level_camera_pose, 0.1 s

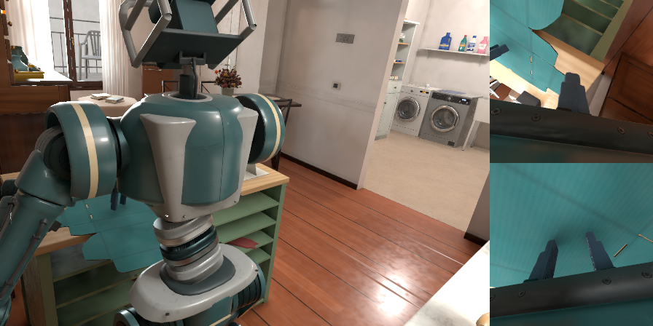R -401 636 1124, -13 99 -1, -28 -5 -96, 44. L -502 573 848, -6 81 58, -71 37 -60, 0. Base. Camera 663, 4 36 93, 99 -10 0
R400659531487599499472495404044 L374643462494581558429537440000 B500500500

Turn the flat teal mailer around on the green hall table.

R399659534476597501453489412032 L373645468489584553428530438000
